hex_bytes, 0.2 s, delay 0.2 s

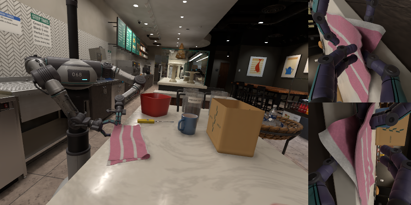R -173 298 645, 96 24 13, 24 -97 3, 49, tips 0 -30 96, 8 30 97, -8 30 97. L -165 287 694, 16 50 -85, -9 87 49, 4, tips 0 7 96, 8 -8 97, -8 -7 97. Camera 1176, 2 22 97, 100 -8 0

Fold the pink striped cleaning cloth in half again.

7F68177F28008008006798008008008008008008008008008167C37F08137EC7EAFEE8007DF802800828801800823803
